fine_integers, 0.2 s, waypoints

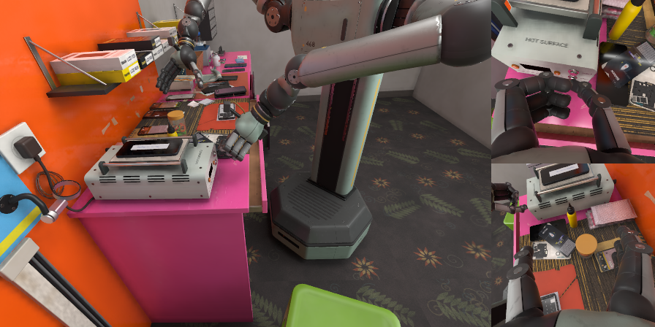R 517 -327 183, 59 47 -66, 57 -82 -7, 126, tips 0 -75 145, 23 74 147, 0 74 147, -23 74 147. L 585 -30 67, 54 -48 -69, -66 -75 0, 0, tips 0 0 145, 23 -11 108, 0 -11 108, -23 -11 108. Camera 931 456 452, -53 -60 -59, -72 69 -6
51696,-32690,18308,-24994,-7483,-11074,12610,0,-7530,14509,2303,7361,14675,0,7362,14675,-2303,7361,14675,58536,-3039,6651,24849,-9456,10621,0,0,27,14503,2303,-1096,10836,0,-1130,10844,-2303,-1096,10835

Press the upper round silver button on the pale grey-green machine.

51708,-32726,18295,-24995,-7498,-11088,12610,0,-7528,14510,2303,7360,14675,0,7360,14675,-2303,7360,14675,58899,-3425,6656,24854,-9456,10615,0,0,39,14499,2303,-1106,10828,0,-1117,10887,-2303,-1106,10828
